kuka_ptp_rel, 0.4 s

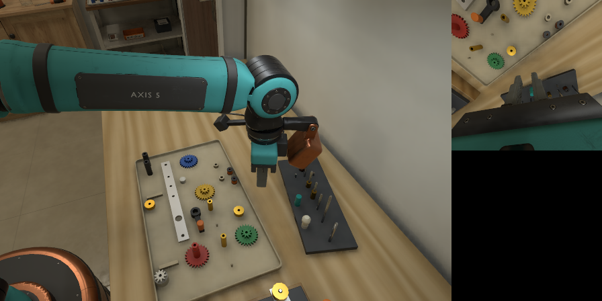R joints -3 15 87 0 77 18, 807 39 904, 0 0 -100, 26 97 0, 20. Camera 674 -363 1381, 10 72 -69, 98 -18 -4

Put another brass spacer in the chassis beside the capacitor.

PTP_REL {A1 -0.89, A2 -6.52, A3 10.79, A4 0.00, A5 -4.22, A6 0.89}
